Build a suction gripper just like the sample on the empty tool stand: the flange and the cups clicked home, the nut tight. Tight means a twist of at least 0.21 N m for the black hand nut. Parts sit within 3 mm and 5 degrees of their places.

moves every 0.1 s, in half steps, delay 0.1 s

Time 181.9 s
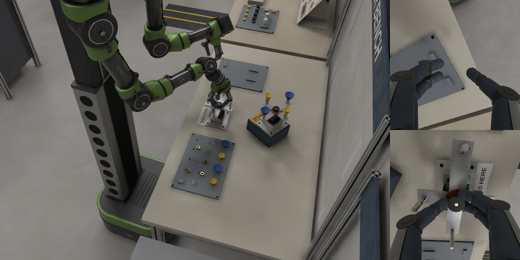C549 R529814559500600500402500519017t500482644i512513645m488519646e442751512 L524812646500600500435500576036t500527645i512474647m488474646e457755597

R496504500500548500500t500527486i500482492m500477491
R498502502500520500500t500529484i500482491m500474489
R498500504500490500500t500523489i500487494m500479492
R500498504500480498500t500508497i500498499m500492498
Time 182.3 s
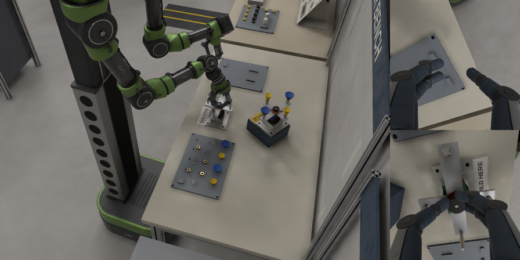C549 R529814559499600500408499539013t500484643i512508643m488520646e444750514 L524812646500600501435500576036t500527645i512474647m488474646e457755597

R498494504500484498500t500499500i500503501m500501500
R498490504t500497500i500504501m500502500
R498488504t500497500i500505500m500503500
R498488504t500497500
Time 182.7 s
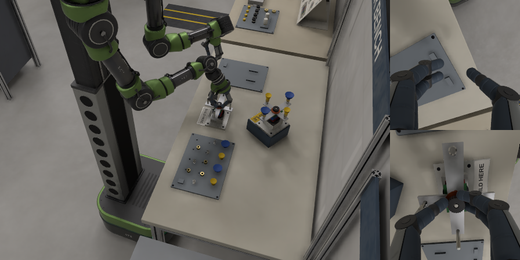C549 R529813559500600500405500531020t500480644i512513645m488522646e443751513 L525812646500600500435500576036t500527645i512474647m488474646e457755597

Ri500503500
Rm500499500
Ri500501500
Rt500501500
hold
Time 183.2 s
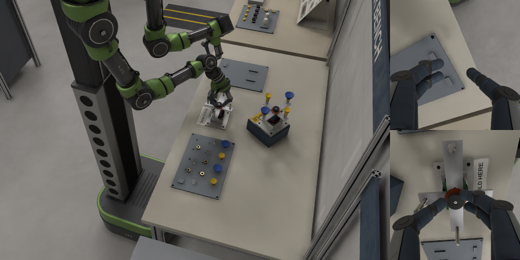C549 R529812560500600500405500531024t500478644i512516645m488522646e443751513 L525812646500600500435500576036t500527645i512474647m488474646e457755597

R498496498500496500500t500502500i500498500m500499500
R500492500500492500500i500498500
R500490500498488500500m500499500
R500492500498484500500
R498500498500484500500
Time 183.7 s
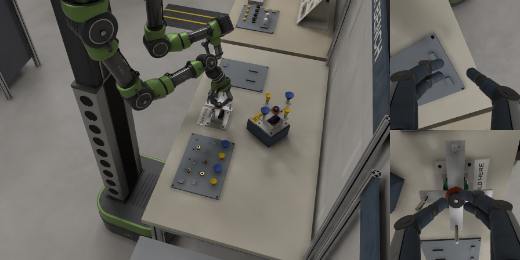C549 R529811560500600500404500526021t500480644i512515645m488521646e443751513 L525812646500600500435500576036t500527645i512474647m488474646e457755597

R498508498500484500500t500499501i500505501
R496510498500486500500t500502502i500499502m500497501
R496508498500490500500t500502501i500499502
Rt500504500i500503501m500501500
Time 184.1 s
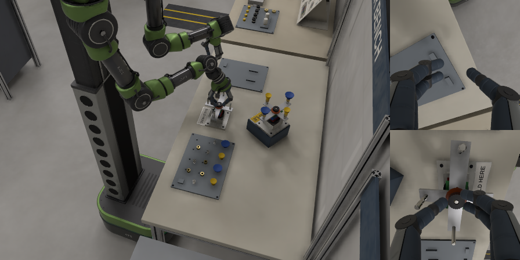C549 R529812560500600499402500518021t500480645i512517646m488520646e442751512 L525812646500600500435500576036t500527645i512474647m488474646e457755597

Rt500506498i500496499m500496499
R498504500t500518492i500486494m500485495
R496510500t500528485i500476489m500476490
R496512500500510500500t500530482i500475487m500474488
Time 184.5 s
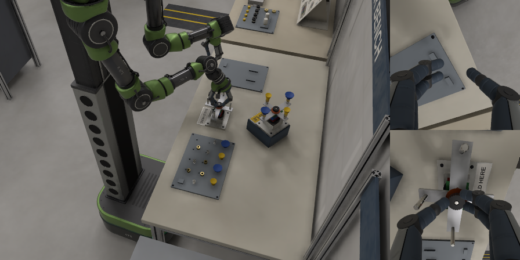C549 R529813560500600500401500516017t500483644i512515646m488520646e442751512 L525812646500600500435500576036t500527645i512474647m488474646e457755597

R496510498500526500500t500529483i500475488m500473488
R496510500500540500500t500528484i500476489
R496510500500548500500t500528485
R496510500500552500500m500472488
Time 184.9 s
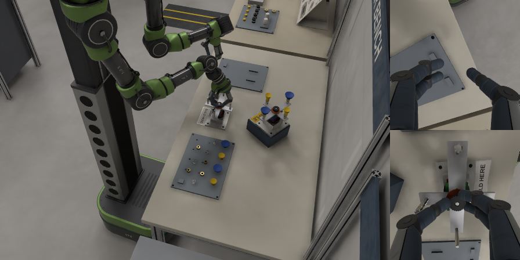C549 R529813559500600500404500529015t500485643i512512645m488520646e443751513 L524812646500600501435500576036t500527645i512474647m488474646e457755597

R498508504500554498500i500482491m500471487
R500506504500536498500i500486493m500470487
R500504506500504498500i500489495
R502500506500482500500t500514494i500495498m500483495
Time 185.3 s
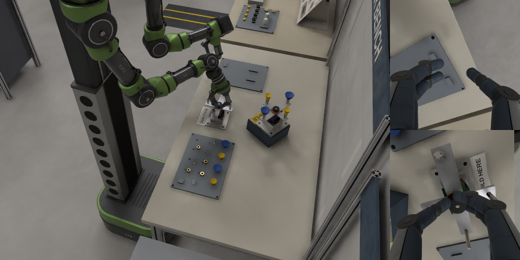C549 R529814558500600500414500552011t500485643i512506642m488521646e446750515 L524812646500600501435500576036t500527645i512474647m488474646e457755597

R502498506500480500500t500499500i500501500m500499500
R502494506t500498500i500502500m500501500
R500490506t500498500i500502500m500502500
R500488504t500497500i500503500m500503500
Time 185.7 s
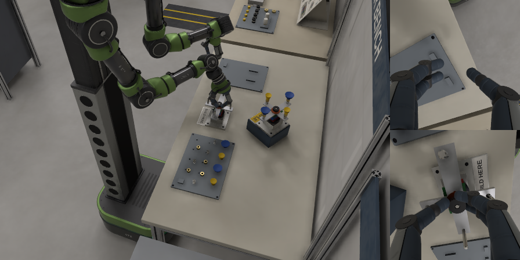C549 R529813559499600500410499544016t500483643i512508643m488523646e445750515 L524812646500600501435500576036t500527645i512474647m488474646e457755597

R498492502t500498500
Ri500503500
Rt500501500m500499500
Rm500497500
